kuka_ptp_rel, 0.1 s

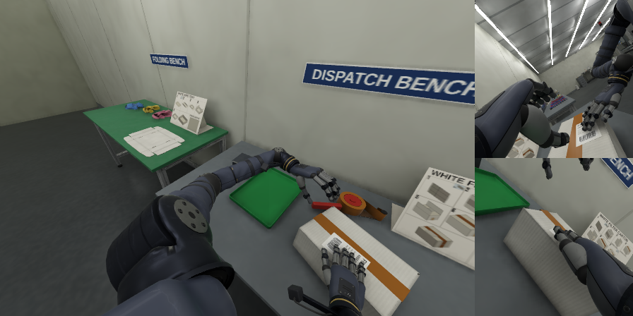R joints 52 18 -95 118 -6 -81 81, 423 78 849, 31 13 -94, 87 37 34, 24, tips 55 104 74, 25 140 101, 0 145 110, -18 141 102, -40 123 85. L joints 35 48 -25 77 141 -83 -79, 510 227 1010, -3 -79 -62, -6 62 -79, 72, tips 15 -3 124, 21 -90 125, 4 -90 125, -12 -91 122, -27 -90 109. Torso joints 694. Base. Head 58 35. Camera 96 76 1422, 43 69 -58, 85 -53 0

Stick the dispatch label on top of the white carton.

R: PTP_REL {A1 -0.67, A2 -0.41, A3 -0.29, A4 -1.26, A5 -0.68, A6 0.61, A7 0.27}
R: GRIP(26.6)
R: SET_index({index_x 0.1, index_y 1.2, index_z -1.1})
R: SET_middle({middle_x 1.0, middle_y 1.4, middle_z -1.2})
L: PTP_REL {A1 0.00, A2 -0.01, A3 0.01, A4 -0.12, A5 0.03, A6 -0.10, A7 -0.06}
L: GRIP(72.5)
